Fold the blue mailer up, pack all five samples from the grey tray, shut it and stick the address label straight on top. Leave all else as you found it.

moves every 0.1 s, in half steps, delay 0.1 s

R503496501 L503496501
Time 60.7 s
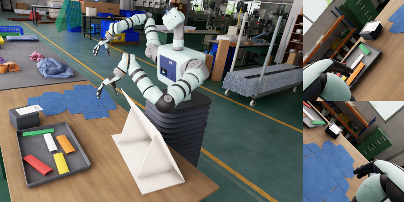C524 R424591637501600499413500451080t513490603i518589604m503589605e498529695 L456615513500600500587500550081t513510603i518411604m503410605e528605482

Rt506503501i500503499m500501500
Rt531522501i501508497m500508499
Rt549548489i503521488m500519496 L503498498
Rt544570472i504527481m500530487
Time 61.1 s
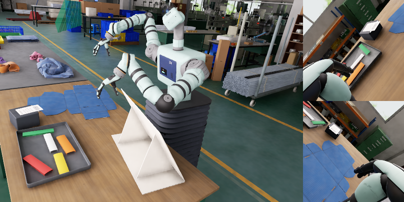C524 R424591637501600499413500451080t530499605i518593603m503594605e498529695 L456615513500600500587500550081t513510603i518411604m503410605e528605483

Rt512577460i504524481m500529483
Rt488558467i502515486m500517489
Ri501505494m500508493
Ri500502497m500505495
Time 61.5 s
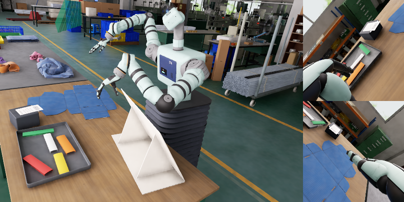C524 R424591637501600499413500451029t557580566i522620583m503625590e498529695 L456615513500600500587500550081t513510603i518411604m503410605e528605482

Rt493504498i500500499
Rt497502499i500500499 B499497500
B497490501
R504498503i500501499 B494480502
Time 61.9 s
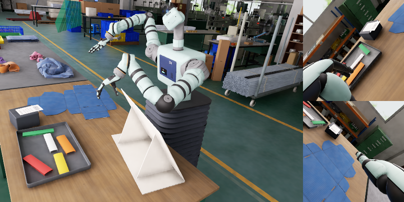C524 R423591637501600500413500451023t547587563i522617585m503628586e498529695 L456615513500600500587500550081t513510603i518411604m503410605e528605483

Ri500501499 B491470503
Ri501503496 B488461504
B485454505
B483448506
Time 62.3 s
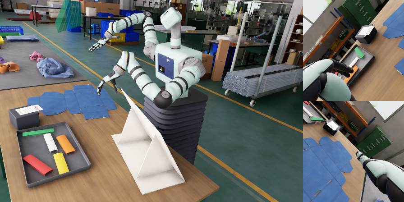C524 R420591651501600499414500450023t547587563i522618584m503629586e494529707 L454615528500600500586500551081t513510603i518411604m503410605e526605496

B482442506
B481439506
B481438507
B481437507
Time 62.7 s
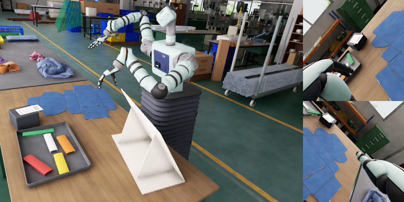C524 R413591675501600499415500448023t547587563i523618585m503629586e486529732 L449615552500600500585500553081t513510603i518411604m503410605e522605520

B481439506
B482442506
B484447505
B486454505
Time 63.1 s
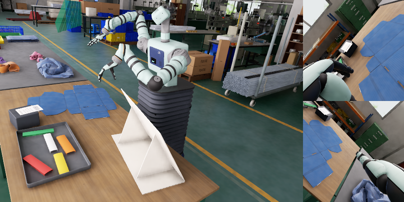C524 R405591700501600499416500446023t547587563i523618585m503629586e477529758 L444615578500600500584500554081t513510603i518411604m503410605e517605547

B488462504
B490470503
B493480502
B497490501
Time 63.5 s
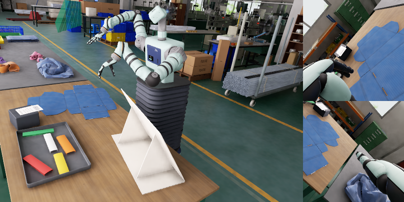C524 R400591714501600499416500445023t547587563i523618585m503629586e471529775 L440615593500600500583500555081t513510603i518411604m503410605e514605565

hold
hold
hold
hold
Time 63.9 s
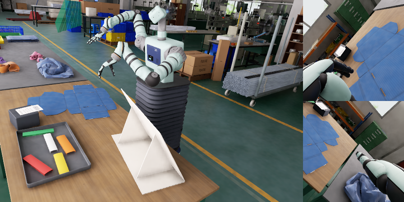C524 R400591714501600500416500445023t547587563i523618585m503629586e470529777 L440615593500600500583500555081t513510603i518411604m503410605e514605567

hold
hold
hold
hold
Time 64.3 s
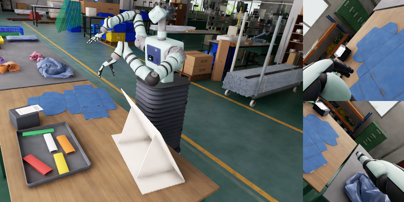C524 R400591715501600499416500445023t547587563i523618585m503629586e470529777 L440615594500600500583500555081t513510603i518411604m503410605e513605567

hold
R503504498502498499500
R506524494503492498500
R508548486506484494500
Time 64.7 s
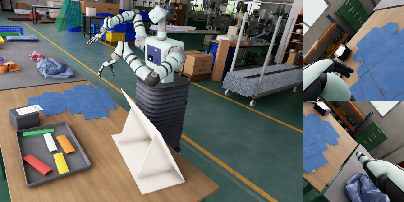C524 R400593715501600500417501444023t547587563i523618585m503629586e470529777 L440615593500600500583500555081t513510603i518411604m503410605e513605567

R511570478509476492500e437544510
R518590471511470491500e424562513
R529606465509464492500
R538614458505460493500
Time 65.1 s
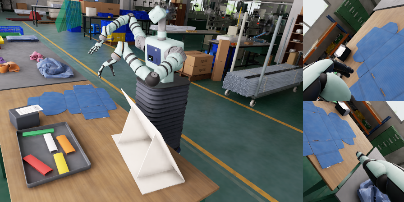C524 R403611709507599508430511429023t547587563i523618585m503629586e457537779 L440615594500600500583500555081t513510603i518411604m503410605e513605567

R549618452500458496500
R558616449495460498500e440638511
R567606444488464500500e459652509
R571592442483470503500e483660507
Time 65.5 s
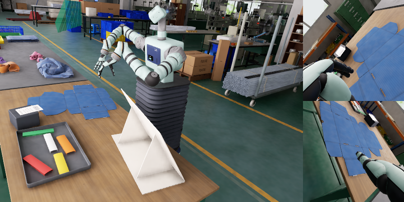C524 R414638699507599510456512411023t547587563i523618585m503629586e442563781 L440615594500600500583500555081t513510603i518411604m503410605e514605567

R570578440478478506500e507662505
R566560442475486509500e531656501
R558546449474494510500e549644498
R544528457476502511500e562626495
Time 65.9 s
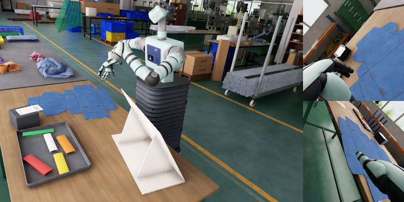C524 R428654686502600493470494405023t547587563i523618585m503629586e443598782 L440615594500600500583500555081t513510603i518411604m503410605e514605567

R534518467479508512500e566606491
R525510475483510510500e565586489
R517504481486512508500e558566488
R512502489492510507500e544544489
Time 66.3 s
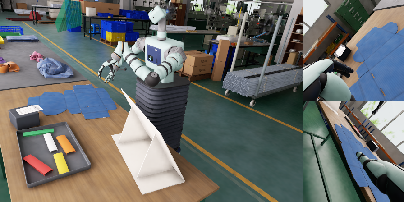C524 R434659678494598479465478409023t547587563i523618585m503629586e457622781 L440615594500600500583500555081t513510603i518411604m503410605e513605567

R509500495496506505500e527526492
Re511512496
hold
hold
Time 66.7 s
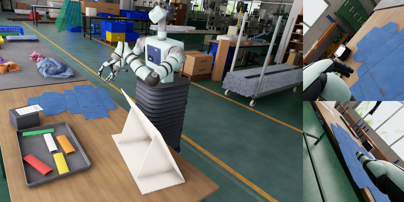C524 R435659677491597476462474411023t547587563i523618585m503629586e464628780 L440615594500600500583500555081t513510603i518411604m503410605e513605567

hold
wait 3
R504494500
hold
hold
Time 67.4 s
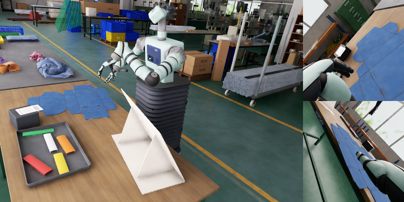C524 R435659677491597476462474411023t547587563i523618585m503629586e464628780 L440615594500600500583500555081t513510603i518411604m503410605e513605567

R505502497500502500500 L492508502500508500500
R510508494502504499500 L479520503500518500500
R515510494502504499500 L469532501501526502500
R517510493502506499500 L463542503499532503500
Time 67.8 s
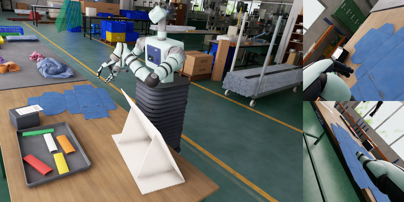C524 R436660677491597477461475412023t547587563i523618585m503629586e465630779 L437617594501600500587499549081t513510603i518411604m503410605e513608569

R517514490502506499500 L462544501499536503500
R519514489502506499500 L462542501499536503500
R520514491503506498500 L461542504499534503500
R521514493503506498500 L461542504501534502500
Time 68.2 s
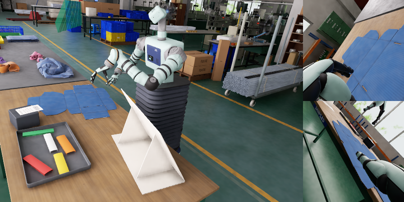C524 R440663675491597478456476413023t547587563i523618585m503629586e470635775 L428627594500600500597500525081t513510603i518411604m503410605e513614573

R518514492502506499500 L461544504501534502500
R516516491502504499500 L458544503500534504500
R512516489502504499500 L458544503500536504500
R510518490502504499500 L461542499499534503500
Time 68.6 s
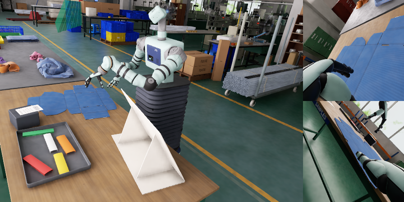C524 R444667673491598481453479415023t547587563i523618585m503629586e475640772 L419638595499600500600501499081t513510603i518411604m503410605e510616577

R509520491503504498500 L461542499501534502500
R509520491502504499500 L462546501501534502500
R509520491502504499500 L467558502499526503500
R507520492502504499500 L474566503499514503500
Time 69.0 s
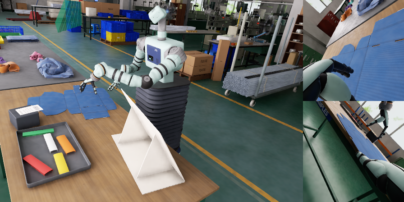C524 R445672670492598483449481416023t547587563i523618585m503629586e479643768 L410648595499600501596501473081t513510603i518411604m503410605e503615582

R505514493503502501500 L486558503499506503500
R503508494502502499500 L496542500
R503502496 L502520499
L503504501500500500500
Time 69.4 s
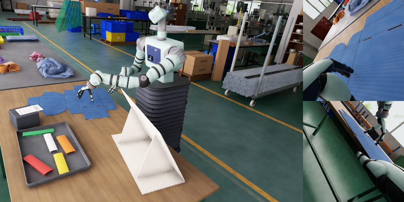C524 R446676669492598485447483417023t547587563i523618585m503629586e481646766 L405661595498600501594502466081t513510603i518411604m503410605e500616589

R503498501
hold
hold
hold
L504494500
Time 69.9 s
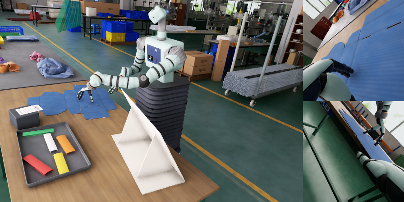C524 R446676669492598484447483417023t547587563i523618585m503629586e481646765 L405662595498600501594502466081t513510603i518411604m503410605e499616589

L504492500
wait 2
L503496501
hold
L503498501
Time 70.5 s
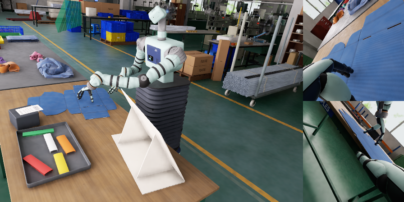C524 R446676669492598484447483417023t547587563i523618585m503629586e481646765 L406662595498600501594502466081t513510603i518411604m503410605e500616589

L503502501
L503504501
L504506500
L504504500
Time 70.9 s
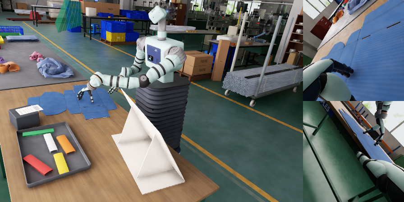C524 R446676669492598484447483417023t547587563i523618585m503629586e481646765 L406663595498600501594502466081t513510603i518411604m503410605e500617589

hold
hold
R497498495
R493500488
R489502481
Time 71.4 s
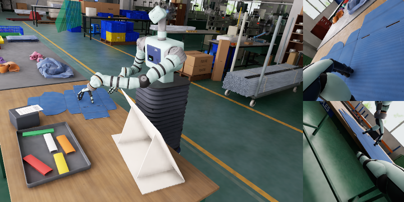C524 R446676668492598484447483417023t547587563i523618585m503629586e481646765 L406663595498600501594502466081t513510603i518411604m503410605e500617589

R486504478
R484504479
R487498480
R493486488
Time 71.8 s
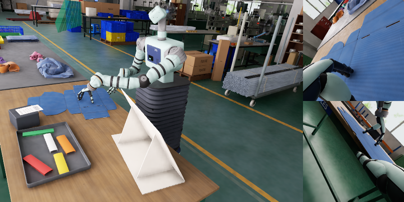C524 R442678664492598485447483417023t547587563i523618585m503629586e478648760 L406663595498600501594502466081t513510603i518411604m503410605e500617589

R500474496
R502468495
R501468493m501502498
R500468491
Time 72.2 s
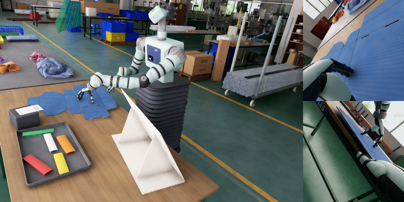C524 R441674662492598484447483417022t547587563i523618585m503627587e476648758 L406663595498600500594502466081t512511603i518411604m503410605e500617589

R500468488 L502502499m501501501
R498468485 Lt501500500
R496468484
R493468483 Lm501500500
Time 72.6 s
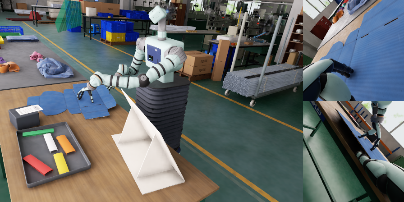C524 R441668660492599485447483417022t547587563i523618585m504626589e474649754 L405662595498600500594502466081t512512603i518411604m503411606e499616589

R490468483 Lt501498501
R487470485m500504495
R484474488
R486478492 Lt501497501
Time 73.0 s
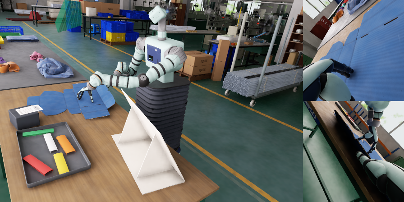C524 R439662657492599485447483417022t547587563i523618585m504626589e470650749 L405662595499600500594501466081t512512603i518411604m503411605e499616589

R490484494m499506493 Lm501500500
hold
R499492498m499507492 Lt501497501
Rm500507491
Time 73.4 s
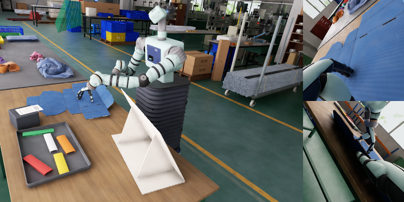C524 R437660656492599485447483417021t547587563i523618585m504625590e467650748 L405662595499600500594501466081t513511603i518411604m503410605e499616589

R501494497
Rm500508490 Lt501497501
R496492497499498503500m500508490 L506510499
R493490499 L506512499m501502501
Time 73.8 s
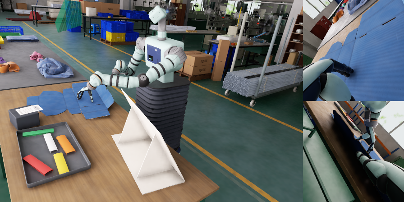C524 R437660656493599485447483417022t547587563i523618585m504626588e467650747 L405662595499600500594501466081t513511603i518411604m503409605e499616589

R489488497498498501500
R486486496m499509490 L506514499
R485484494m499509489 L506516499t502497501
R486484492499498503500m498509489 Lm501503500
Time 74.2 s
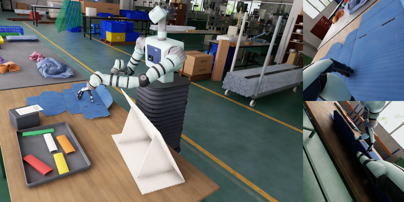C524 R434658656493599485448483416022t547587563i523618585m505627588e465649747 L405663595499600500594501466081t512509604i518411604m503409605e499616589

R488486491m498508489 Lt502500500
R486488492 Lt501501499
R485488490m498507490 Lt501502499
R485490490m498506490 Lt501503499
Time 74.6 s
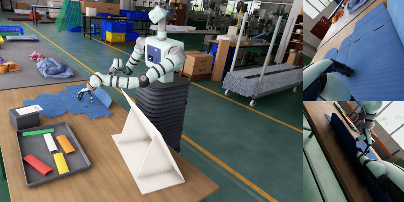C524 R431656654492599485449483415025t547587563i523618585m504631583e461648745 L405663595499600500594501466081t513507604i518411604m504410605e499617589

R485496490498502501500m500498503 Lt501503499
R486496492m501495507 Lm500503501
R486498492m501495507
R484498493 Lt500501499
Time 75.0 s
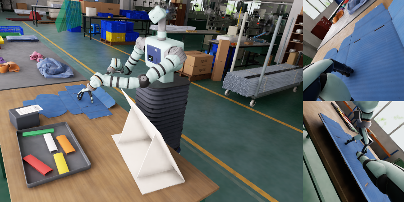C524 R427655652492598484449482416025t547587563i523618585m503633581e459647743 L405664595498600501594502466081t514509603i518411604m504410605e500617589

R488498495 Lt501500500m500504502
R494500497m501501498
R498498497m501501498 Lt502499500
Lt500498500
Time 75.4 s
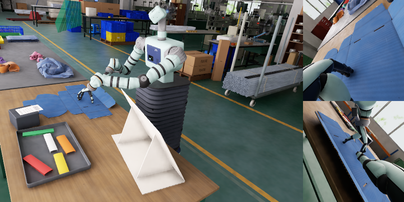C524 R425656651492598484449482416023t547587563i523618584m503628587e457647742 L406664595497600501594503466081t514509603i518411604m504410605e500617589

Lm499504501
Rm500502497 Lt500497500
Ri500502497 L503506498t500497501
Lt500497500m499505501
hold
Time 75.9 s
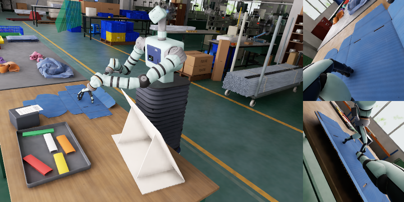C524 R425656651491598484449482416022t547587563i523618584m504627589e457647742 L406664595497600501594503466081t514508603i518411604m504410605e500617589

Lt499497500
Lm499505501
hold
hold
Lm499506501
Lt498498500
hold
hold
hold
hold
hold
Lm499506501
hold
hold
hold
hold
Lm499507502
hold
hold
hold
hold
hold
Lm499507501
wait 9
Lm499507501
hold
hold
hold
hold
hold
hold
hold
Lt500499501
hold
hold
Lm500506501
Lt500499500
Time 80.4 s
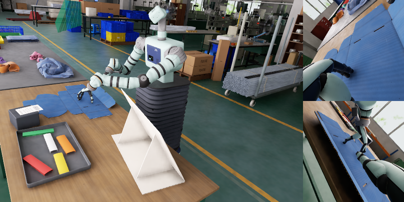C524 R424656651492598484449482416022t547587563i522618585m504627589e457647742 L405663595498600501594502466081t513507603i518411604m503411605e500617589

hold
hold
hold
Lm500505501
hold
hold
hold
hold
hold
hold
hold
hold
hold
hold
hold
Lm499505501
hold
Lm499504501
hold
hold
hold
hold
Lm500504501
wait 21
Lm499503502
hold
hold
hold
R500498500
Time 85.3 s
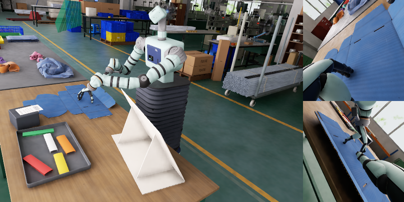C524 R424656651491598484449482416022t547587563i522618585m504627589e457647742 L406663595497600501594503466081t513506603i518411604m503410606e500617589

Lm499503500
hold
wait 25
R504498500
R514498501
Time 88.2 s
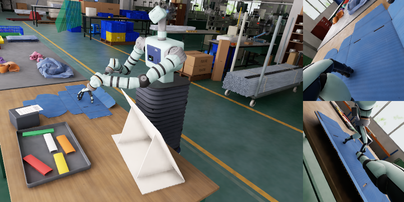C524 R424656651492598484449482416022t547587563i522618585m504627589e457647742 L406663595498600501594502466081t513507603i518411604m503410605e500617589

R526498501500502500500
R537498505500504500500
R547500506500506500500
R551502506500506500500
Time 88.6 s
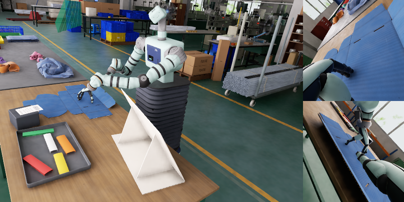C524 R430656652491598484448482417022t547587563i522618585m504627589e461648743 L406663595498600501594502466081t513507603i518411604m503410605e500617589

R549504505501504502500
R548512503502502499500
R544520501
R536526498502500499500
